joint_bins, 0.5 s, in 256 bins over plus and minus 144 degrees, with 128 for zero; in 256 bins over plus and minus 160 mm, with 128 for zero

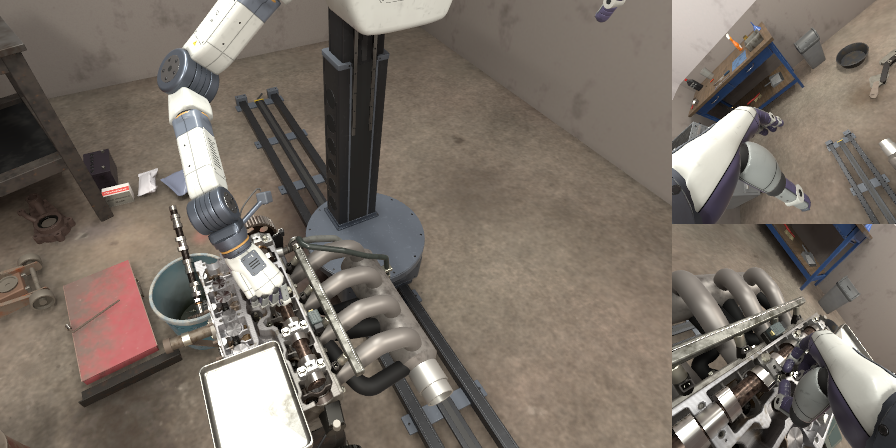R joints -12 49 2 83 73 -44 -41, 434 -479 736, -1 -1 -100, 93 37 -1, 3, tips 15 34 106, 18 59 107, 7 45 63, -9 41 56, -22 41 51. L joints 88 3 -49 77 40 -110 50, 625 -13 1258, 0 0 -100, -100 0 0, 96, tips 15 12 123, 21 -106 124, 4 -106 125, -13 -107 122, -28 -104 102. Torso joints 750. Base. Camera 920 -563 1474, -61 29 -74, 44 90 -1

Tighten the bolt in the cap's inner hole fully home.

133 129 125 122 137 120 109 5 128 128 128 128 128 128 128 128 128 128 128 128 128 128 128 128 128 128 128 128 128 128 255 128 128 128 128 128 128 128 128 128 128 128 128 128 128 128 128 128 128 128
